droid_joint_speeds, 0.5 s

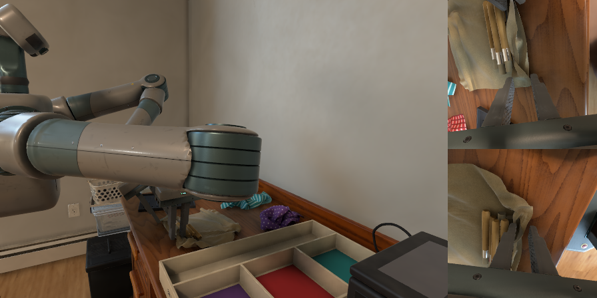R joints 92 55 -103 137 -96 70 -8, 420 -198 32, 0 20 -98, -100 0 0, 22. L joints 110 -5 -122 137 53 -71 60, 419 -60 33, 46 -15 -87, -88 0 -47, 30. Torso joints 582. Base. Camera 158 -876 423, 52 84 -18, 85 -52 2

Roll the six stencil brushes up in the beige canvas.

[0.00, 0.00, 0.00, 0.00, 0.00, 0.00, -0.01, 1.00, 0.00, 0.01, 0.00, 0.00, 0.00, 0.00, 0.00, 1.00, 0.000, 0.000, 0.000, 0.000]
